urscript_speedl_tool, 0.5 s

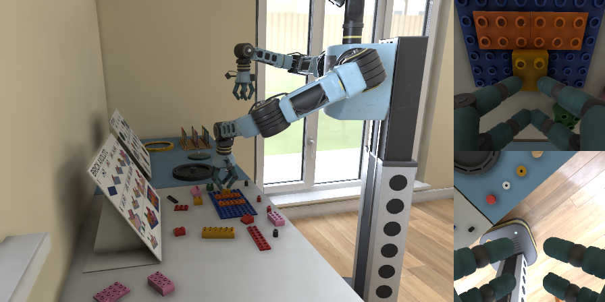R 75 194 1531, 0 100 0, 43 0 90, 22, tips 19 -19 109, 19 19 109, -19 20 109, -19 -20 109. L -18 476 1232, -3 99 12, -97 0 -24, 13, tips 18 15 131, 19 -14 130, -19 -4 129, -19 7 129. Base. Camera 511, 0 27 96, 100 1 0

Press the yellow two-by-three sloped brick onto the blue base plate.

speedl(in_tool([0.001, -0.001, 0.000, 0.00, 0.00, 0.00]), a=5) # right
rq_move(205) # right
set_thumb([0.000, 0.000, 0.000]) # right
set_index([0.000, 0.000, 0.000]) # right
set_middle([0.000, 0.000, 0.000]) # right
set_ring([0.000, 0.000, 0.000]) # right
speedl(in_tool([-0.005, 0.001, -0.049, 0.00, 0.00, 0.00]), a=5) # left
rq_move(255) # left
set_thumb([0.000, -0.008, -0.006]) # left
set_index([0.000, 0.012, -0.012]) # left
set_middle([0.000, 0.010, -0.008]) # left
set_ring([0.000, -0.009, -0.007]) # left
set_base([0.000, 0.000, 0.000])
